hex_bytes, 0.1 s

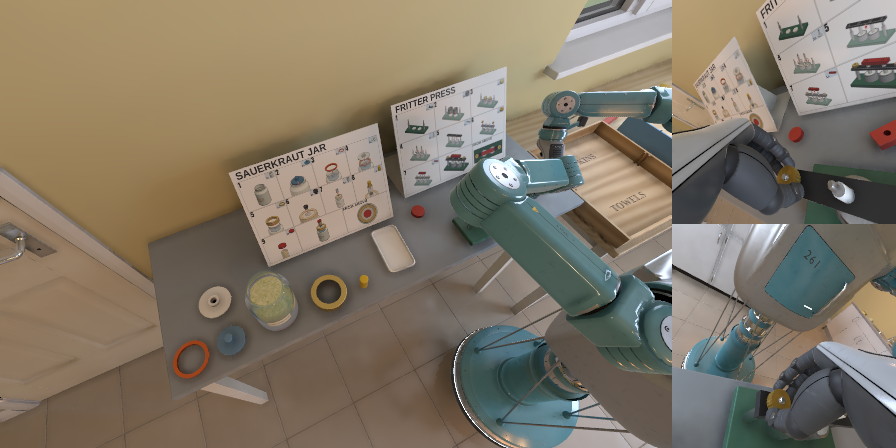R 564 728 592, 0 100 1, -9 1 -100, 20, tips 14 30 123, 22 66 125, 3 65 125. L 380 729 513, 0 100 0, 94 0 -35, 19, tips 17 -30 124, 22 -64 125, 4 -65 126. Base. Camera 846, -3 84 54, 100 4 0

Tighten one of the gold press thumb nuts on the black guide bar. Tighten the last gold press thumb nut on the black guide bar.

80180B8018107F7A6CF398008008008008008008008008007FD8058037FD7E0A69F50800800800800800800800800800800800800
